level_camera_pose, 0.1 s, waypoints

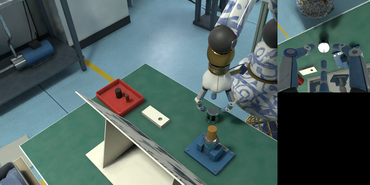R 182 683 630, 0 100 0, -18 0 -98, 57, tips 0 -37 146, 32 18 146, -32 19 146. Camera 1616, -7 69 72, 100 10 0
R546671407500600500482500402057t500500500i500500500m500500500

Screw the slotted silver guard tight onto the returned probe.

hold
